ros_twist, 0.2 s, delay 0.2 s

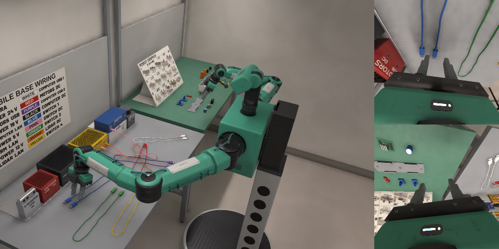R 436 -465 174, 39 13 -91, -32 95 0, 60. L 652 575 61, 5 29 -96, -98 19 0, 37. Base. Camera -149 1436 1178, 28 -80 -53, -92 -39 9

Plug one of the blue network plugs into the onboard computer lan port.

right_twist: {linear: {x: 0.000, y: 0.000, z: 0.000}, angular: {x: 0.00, y: 0.00, z: 0.00}}
right_gripper: {position: 0.060}
left_twist: {linear: {x: 0.015, y: 0.009, z: -0.039}, angular: {x: -0.01, y: 0.01, z: 0.05}}
left_gripper: {position: 0.032}
cmd_vel: {linear: {x: 0.000, y: 0.000}, angular: {z: 0.00}}
